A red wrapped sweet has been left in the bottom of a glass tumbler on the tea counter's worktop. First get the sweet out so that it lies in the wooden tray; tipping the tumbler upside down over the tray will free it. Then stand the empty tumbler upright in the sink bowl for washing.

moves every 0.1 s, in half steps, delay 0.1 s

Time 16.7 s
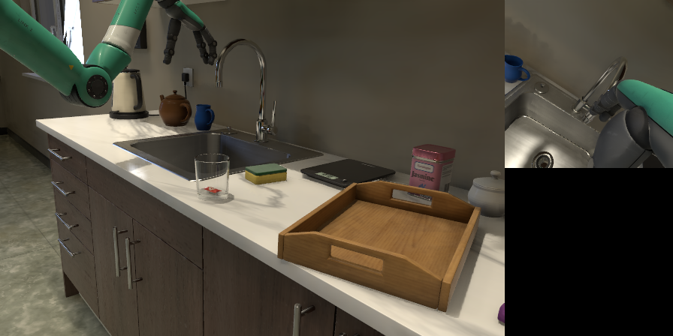C516 R452510583500600500577500563119t521487652i530630654m506630655

hold
R508506483501502501500t500506501i500494501m500494500
R522516457503506503500t500510501i500490501m500489500
R538524433506508506500t500511503i500493502m500495500
R546530416507512507500t500502500i500499500
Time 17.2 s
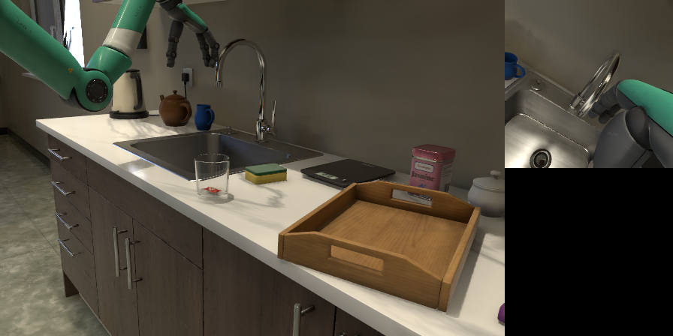C516 R456514575498600502580500561106t521495654i530621655m506622655

R552532408509514508500t500501500i500499500m500499500
R551534406509512508500t500512501i500492501m500494500
R549534405507512507500t500499499i500501499m500498500
R548532404510514507500t500503500i500499500m500499500
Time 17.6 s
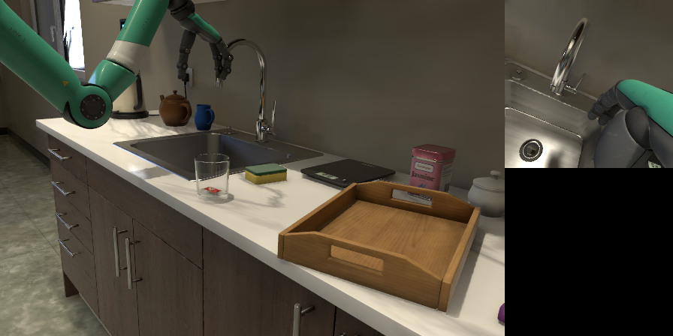C516 R467521555493599510585501553095t522502655i530617656m506619655

R546532402510516507500t500511500i500493500m500496500
R542532401510516507500t500501500i500499500m500498500
R539530401511514506500t500494499i500502499m500501500
R536530398511516506500t500490499m500502500
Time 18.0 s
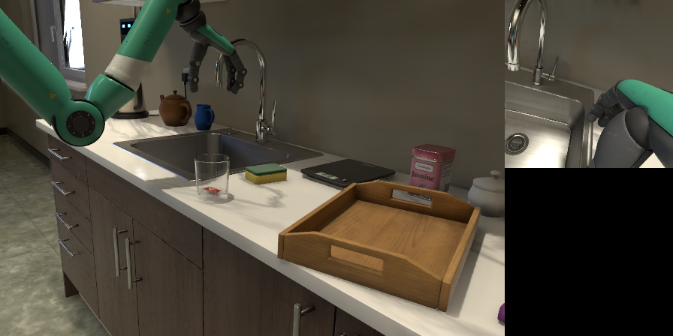C516 R477528533490597520590501543094t521502654i530617655m506618655

R532530397513518507500
R528530395514518506500
R524530394514518506500
R518530394516518504500
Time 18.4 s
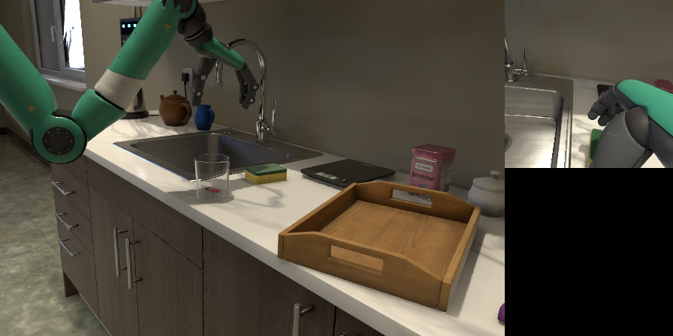C516 R483534510488594532595501530102t521497653i530619654m506619655

R514528392518520504500
R507528391518522504500
R500530390520522503500
R493530391523524503500
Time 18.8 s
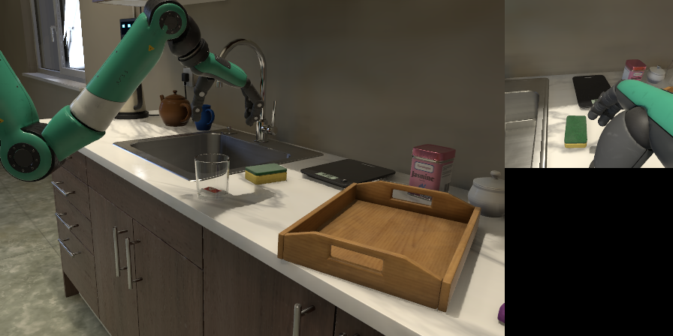C516 R485540487492588547599500515102t521497653i530619654m506619655

R483532395523526503500
R473536403523526500500
R471540429518520499500
R480544466511512500500
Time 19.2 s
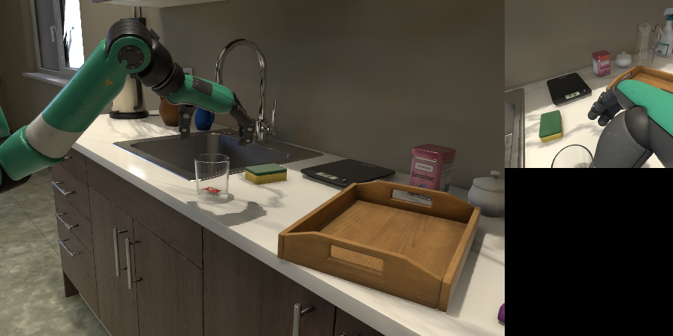C516 R480547467502578563600499497102t521497653i530619654m506619655

R489534492504506501500
hold
hold
R500502503500500500500
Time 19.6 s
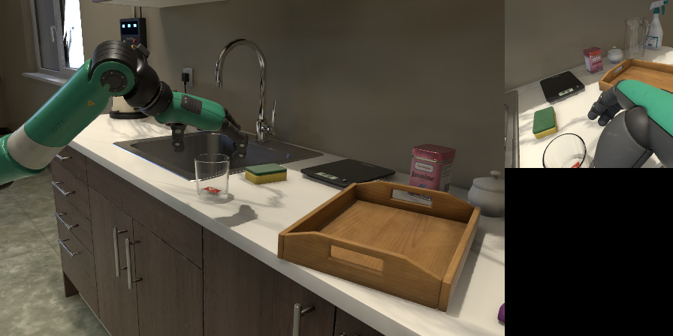C516 R479552466504577564600500494102t521497653i530619654m506619655

R500514511
R503526523t500502500i500497500m500497500
R503540534t500504500i500494500m500495500
R503546542m500495500
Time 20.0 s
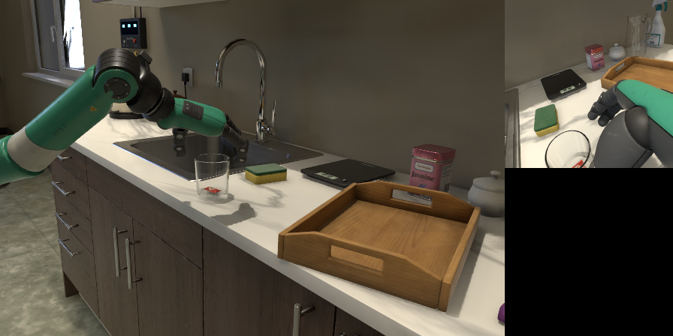C516 R479557471503577564600500494097t522499654i530616654m506617655

R502542538t500504500m500496500
R502534530t500502500i500498500m500499500
R500528523t500508501i500494501m500497500
R501524518t499500500i500499500m500499500
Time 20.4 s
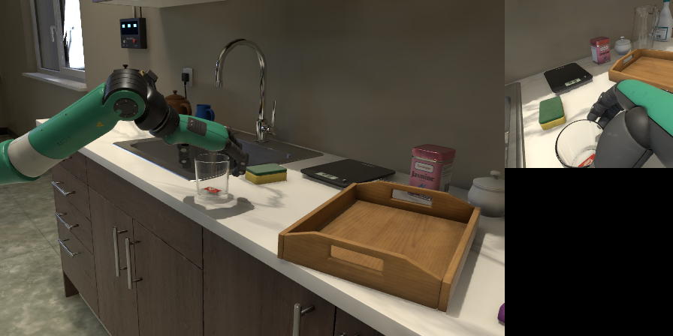C516 R479565478504577564600500494089t522503654i530611655m506613655

R500512511t500505500i500497500m500498500
Rt500498499i500503500m500501500
hold
Rt500500499i500497500m500497500
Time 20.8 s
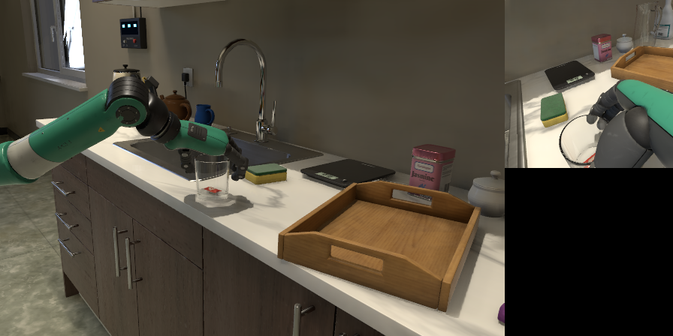C516 R479567479504577564600500494087t522505653i530612655m506613655

Rt500505500i500496500m500495500
Rt500506500
Rt500506500i500496500m500495500
Rt500505500m500495500
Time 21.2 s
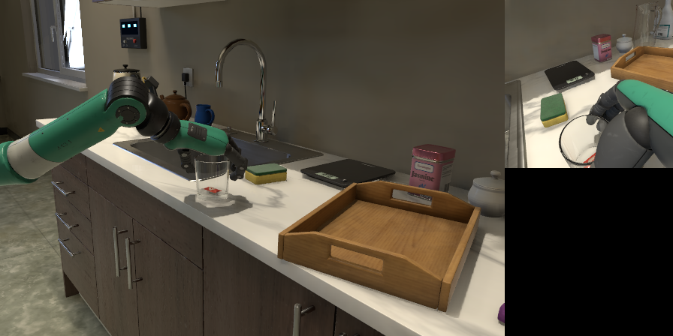C516 R479567479504577564600500494077t522510653i530607655m506607655

Rt500505500i500496500m500495500
Rt500499500i500496500m500495500
Rt500501500i500500499m500499500
Rt500514499i500493499m500496499
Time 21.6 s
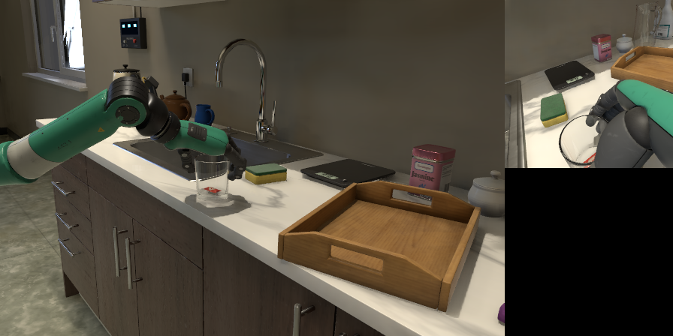C516 R479567479504577564600500494073t522510653i530604655m506603655

Rt501528497i500485499m500493499
Rt502537494i500479498m500489498
Rt502535494
Rt503536494i499476498m500486498
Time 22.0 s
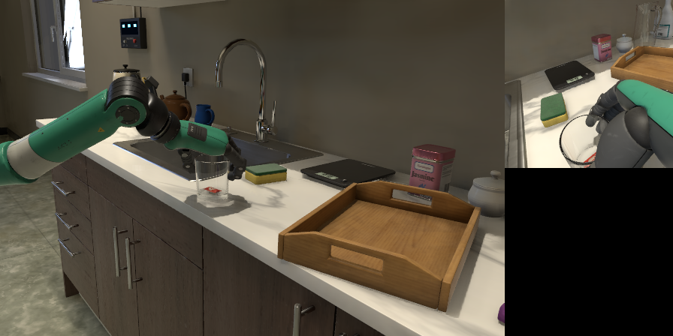C516 R479567479504577564600500494069t521514653i530603654m506603654

hold
Ri499476497
R500496500
R500480500
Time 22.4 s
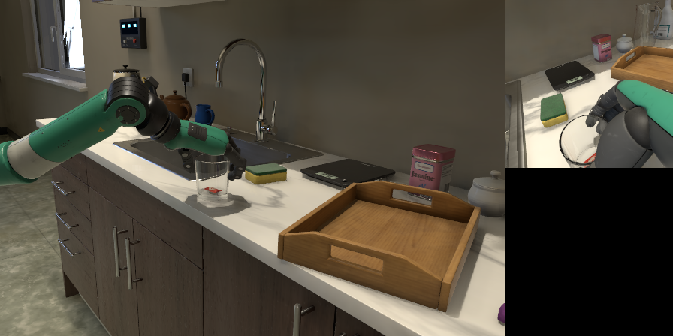C516 R479567479504577564600500494068t521514653i529603655m505602655

R500458500
R500436500
R500424500
R501430499
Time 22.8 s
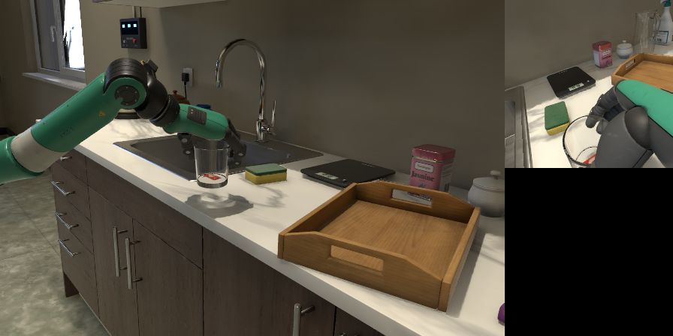C516 R479555479504577564600500494067t521514653i529601655m505602655

R501442499
R500466500500500500500
hold
hold
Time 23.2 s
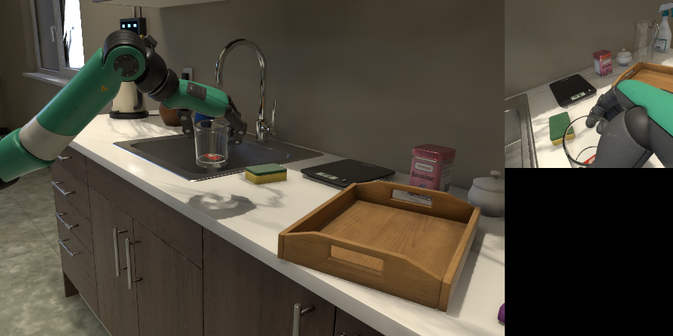C516 R479547479504577564600500494067t522514653i529601655m505602655

hold
R530496476492498500500
R561496453480496500500
R576496440475496500500
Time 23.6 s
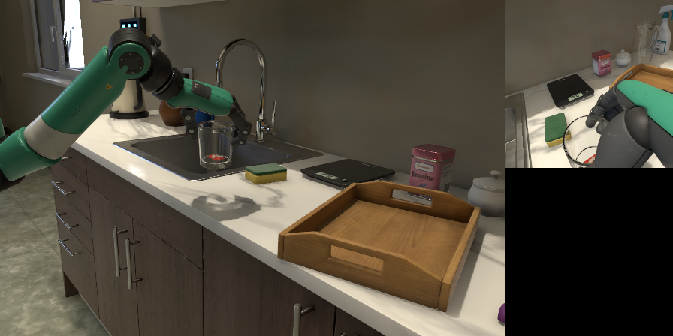C516 R486547474503581559600500495067t522514653i529601655m505602655

R578494439472496497500
R582494435470494499500
R582494435469494497500
R583494436466496497500
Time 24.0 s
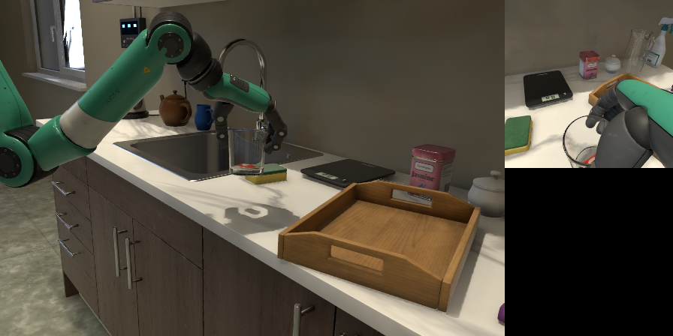C516 R504547459501592540600499500067t522514653i529601655m505602655

R582496437466496497500
R582496437466494497500
R582496437463494497500
R580496439462494496500
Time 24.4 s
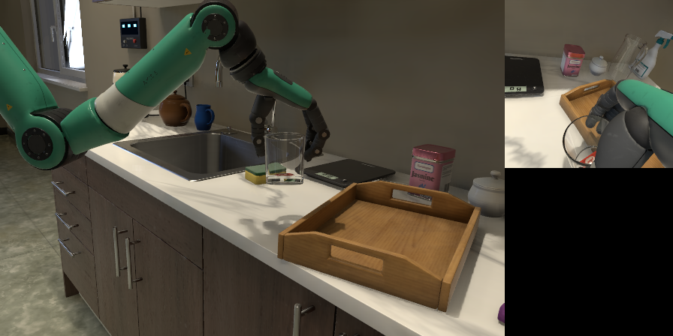C516 R522547444500599516600499505067t522514653i529601655m505602655

R578498442462494496500t501536493i500479497
R575502445462494496500
R571504449462494496500
R565508452462494496500
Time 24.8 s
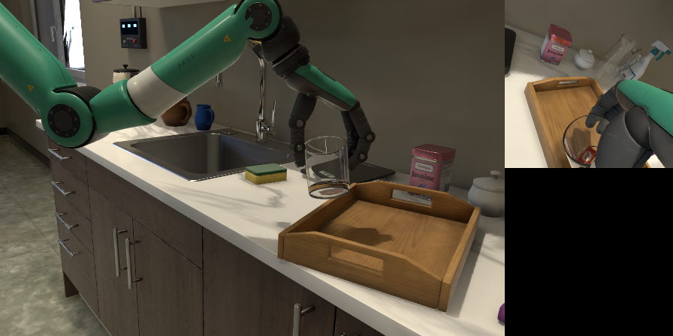C516 R538548430501599488599500511067t521514653i530601655m505602655

R562510455462492496500
R558514459462492496500
R552514464460492494500
R548516469460492494500
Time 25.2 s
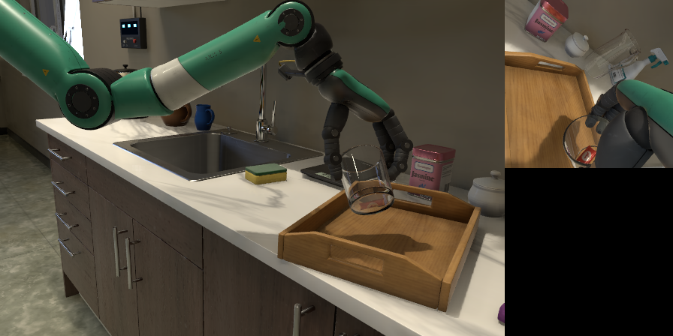C516 R551551419503592461599503516067t521514653i530601655m505602655

R544516470462492496500
R538516476462492496500
R534514480462492496500
R525514486462492496500
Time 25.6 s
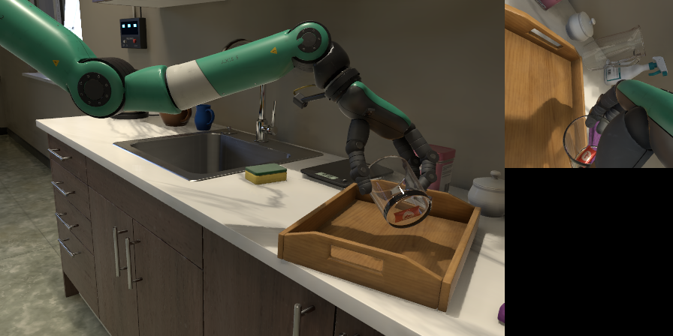C516 R560554412507578438598507520067t521514653i530601655m505603655

R520514491462492496500
R511512497462492496500
R506510500462492496500
R501508504460492497500
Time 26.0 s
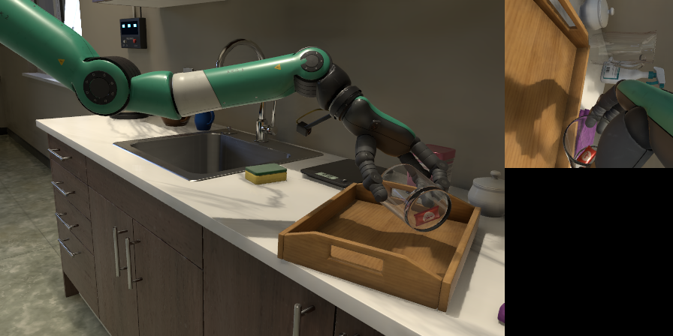C516 R563555409512558419597511522067t521515653i530601655m506603655

R499508507462492499500
R499504507462492499500
R500498506462492499500
R499496504462492499500
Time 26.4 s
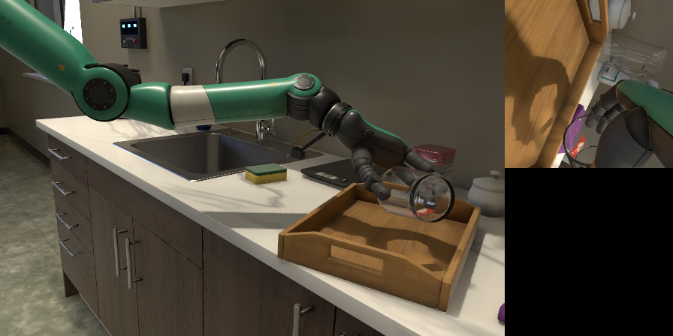C516 R563555409517533407596517524067t522515653i530601655m506603655

R497490503463492497500
R497486503463492497500
R497482500462494499500
R499476501462494499500
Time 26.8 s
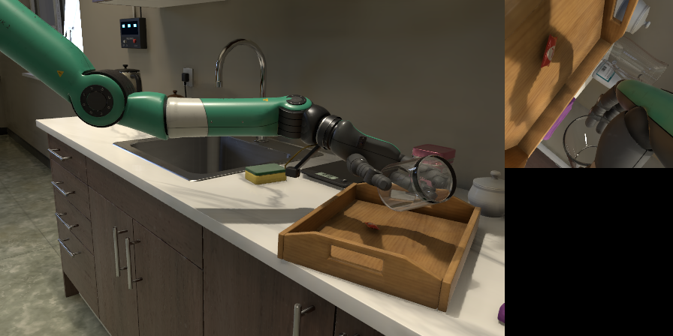C516 R563551410523506403595522523067t522515653i530601655m506603655

R499472501463492497500
R497468500463492497500
R497466497463494500500
R499468499467494499500
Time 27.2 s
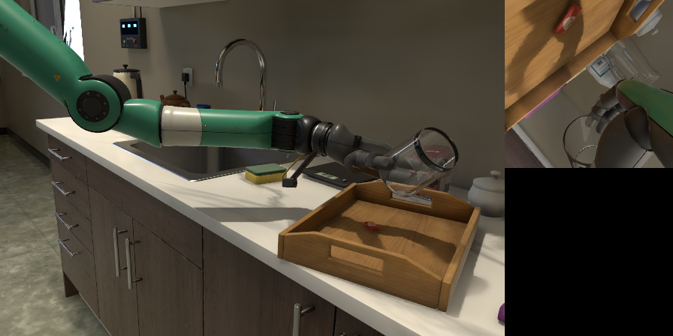C516 R563544410528479406594528522067t521515653i530601655m506603655

R499472499473496499500
R499484499484498499500
hold
hold
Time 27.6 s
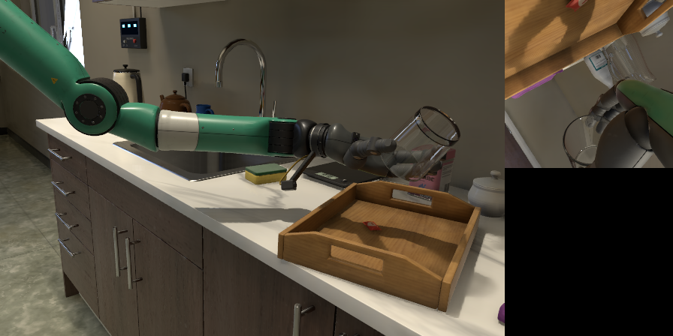C516 R563539410530467410593530520067t521515653i530601655m506603655

hold
hold
hold
hold
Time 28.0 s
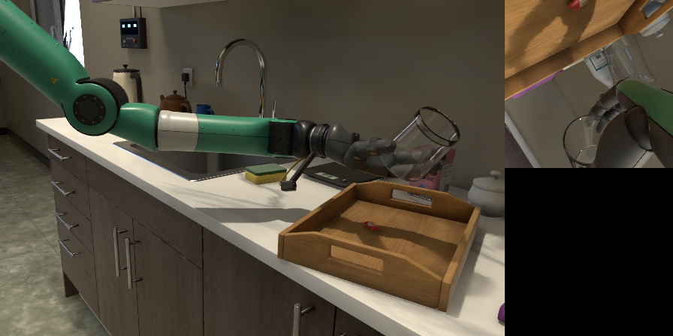C516 R563539410530467410593530520067t521515653i530601655m506603655

R500496497
hold
hold
hold
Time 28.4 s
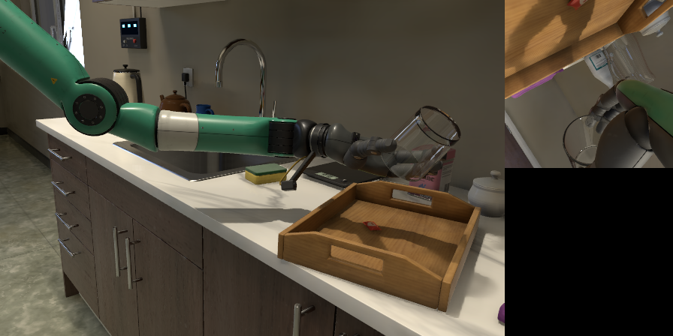C516 R563539409530467410593530520067t521515653i530601655m506603655

R492494514510502499500i499479497m501486497
R485490530520506497500
R475486545528506497500
R466486557535508496500
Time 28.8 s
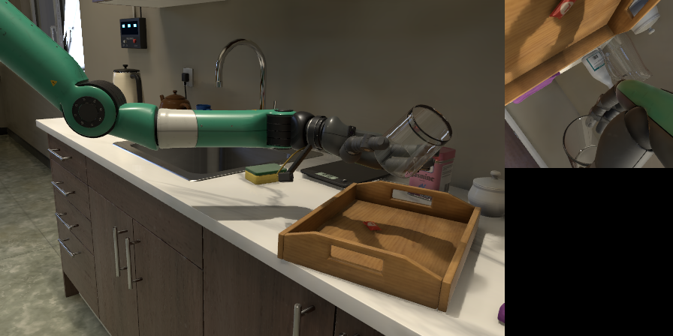C516 R560538415527480406594526521067t522515653i530601655m506602655

R456488567537508494500
R454488572535508496500
R448492575535510496500
R445490581535510496500
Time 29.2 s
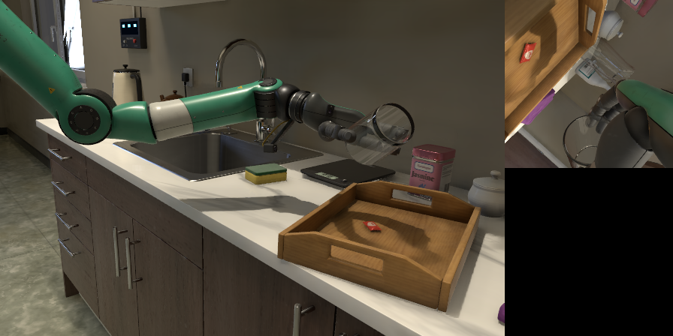C516 R549537430521506402596517522067t522515653i530601655m506602655

R441492585535510496500
R441492588535510496500
R441494588535512496500
R442494589534512494500
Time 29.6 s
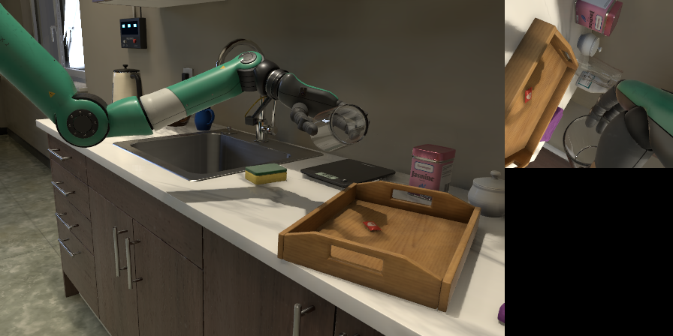C516 R536537450516532407598508519067t522515653i530601655m506602655

R444494591533510496500
R444496591531510497500
R445496589533510496500
R447498591534510497500
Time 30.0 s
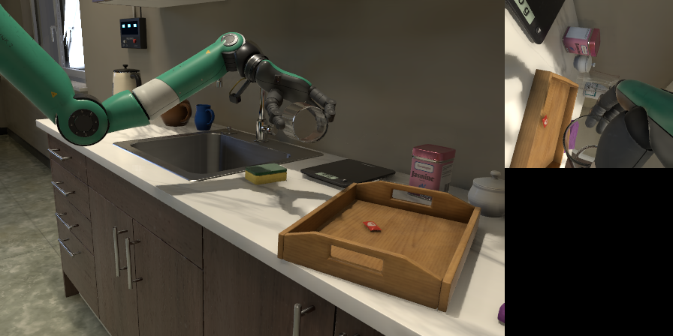C516 R524538470512554417599500515067t522514653i530601655m506602655

R448498592534510497500
R451500592531510497500
R452500594533510496500
R454500595534510497500
